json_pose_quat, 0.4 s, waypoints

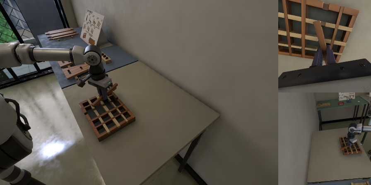R 554 220 74, 0 0 -100, -36 93 0, 13. Base. Camera 391 -282 542, 46 59 -67, 78 -62 -1
{"arm": {"position": [0.554, 0.220, 0.074], "rotation": [0.001, 0.185, -0.983, -0.002], "gripper": 0.013}, "base": [0.000, 0.000, 0.000]}

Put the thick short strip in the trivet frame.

{"arm": {"position": [0.529, 0.211, 0.074], "rotation": [0.001, 0.053, -0.999, 0.001], "gripper": 0.000}}
